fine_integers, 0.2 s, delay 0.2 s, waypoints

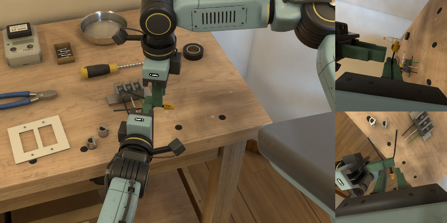R 487 -340 160, -1 -1 -100, 31 -95 1, 26. L 509 -336 130, 30 -95 0, 1 0 -100, 3. Camera 166 287 813, 30 -64 -71, -89 -45 2
48703,-33985,15992,30946,4909,-148,2616,50926,-33553,13015,-3097,20516,-20508,318

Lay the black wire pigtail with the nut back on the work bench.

48604,-33975,13660,30960,4871,-144,2616,50945,-33608,12958,-3109,20510,-20520,9
